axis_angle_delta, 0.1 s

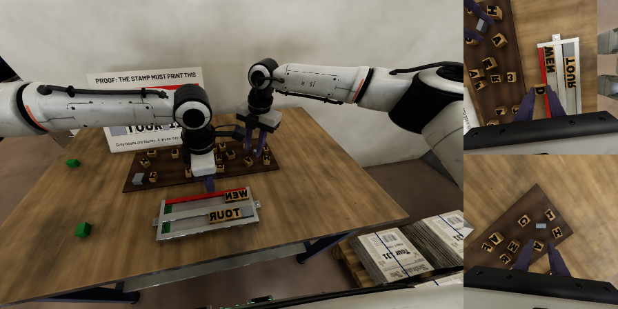R 542 -139 71, -1 0 -100, -70 -71 0, 36. L 419 22 72, 7 -2 -100, -100 -7 -7, 29. Base. Camera 150 -10 465, 69 -9 -72, -12 -99 0

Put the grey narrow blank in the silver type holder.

right position: 2.6 -1.9 -1.2; rotation: -0.01 -0.08 1.00 6.7
left position: -2.7 -2.1 -0.7; rotation: -0.31 0.80 -0.52 0.8; gripper: 2.3
base: 0.0 0.0 0.0
